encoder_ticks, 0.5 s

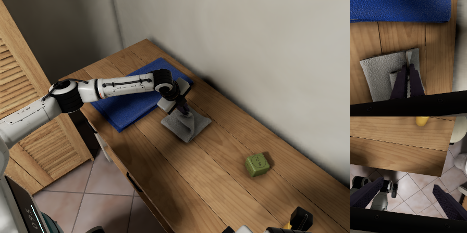R joints 120 64 -95 104 -72 107 -137, 407 -332 233, 0 0 -100, 0 -100 0, 128. L joints 80 21 -78 54 62 -73 -50, 712 200 44, 40 4 -91, 91 9 41, 7. Torso joints 257. Camera 280 -288 813, 39 49 -78, 77 -64 -2
3410,2775,963,3236,1233,3268,486,128,2961,2283,1163,2661,2759,1219,1474,7,257

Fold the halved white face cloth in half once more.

3410,2775,963,3236,1234,3268,486,128,2961,2284,1163,2663,2758,1220,1476,24,257
